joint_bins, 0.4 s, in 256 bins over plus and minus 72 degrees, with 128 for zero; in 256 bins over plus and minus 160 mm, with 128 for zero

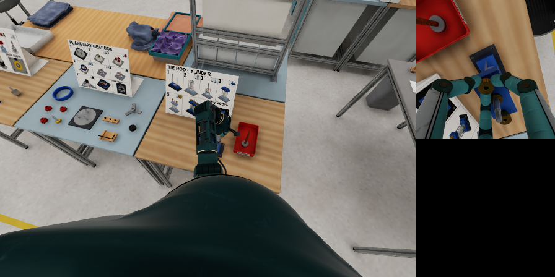R joints -15 26 72 -38 -86 -108, 547 56 955, 0 0 -100, -52 85 0, 18, tips 0 -16 151, 15 9 151, -16 9 152. Torso joints 842. Base. Camera 96 14 1720, 48 11 -87, 21 -98 0

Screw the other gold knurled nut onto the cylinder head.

128 128 128 128 129 126 0 128 110 142 149 141 153 106 141 153 128 128 128 128
